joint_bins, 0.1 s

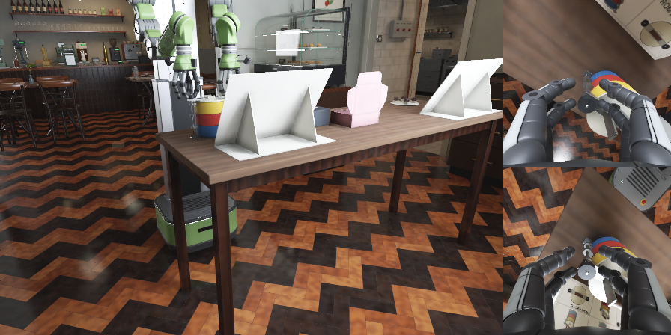R joints -3 11 38 62 121 146 -2, 563 -178 993, 0 -1 -100, -59 81 0, 34, tips 18 -25 147, 18 25 147, -18 25 147, -18 -25 146. L joints -21 25 38 39 135 127 -78, 589 -1 991, 0 0 -100, 59 -81 0, 34, tips 18 25 147, 18 -25 147, -18 -25 147, -18 25 146. Torso joints 827. Base. Camera 1823 -597 1160, -82 46 -34, 49 87 -2

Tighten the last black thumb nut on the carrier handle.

129 128 133 121 132 123 92 69 128 128 128 128 128 128 128 128 128 128 128 128 129 126 126 135 125 134 163 69 128 128 128 128 128 128 128 128 128 128 128 128 128 128 128 128
